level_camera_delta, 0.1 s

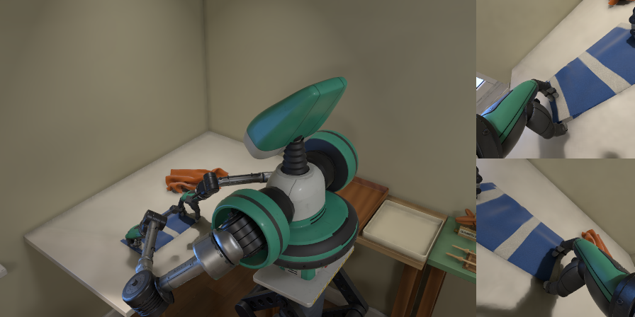R -194 1053 1313, -1 100 0, -79 -1 61, 58, tips 15 11 124, 24 83 125, 6 83 125, -10 40 66, -21 39 59. L -341 1054 1131, 0 100 1, 77 1 -64, 58, tips 15 -11 124, 24 -84 125, 6 -83 125, -10 -40 66, -22 -39 60. Base. Camera 1072, 0 51 86, 100 0 0

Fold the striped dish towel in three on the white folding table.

R500504500500500500499t500500500i500500500m500499500r500500500l500500500 L500503500500500500501t500500500i500500500m500501500r500500500l500500500 B500500500
